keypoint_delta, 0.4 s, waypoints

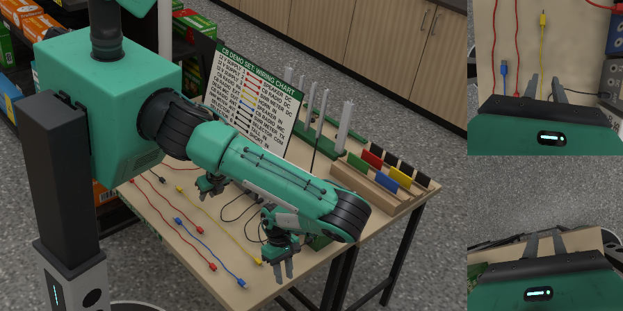R 237 1257 1072, 20 94 -28, -81 0 -59, 29. L -6 1257 1416, -19 94 29, 83 0 56, 29. Base. Camera 1335, 4 60 80, 100 -7 0

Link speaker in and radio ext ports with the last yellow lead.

R499500500501499500501499500 L499500501501500499501500499 B508590541
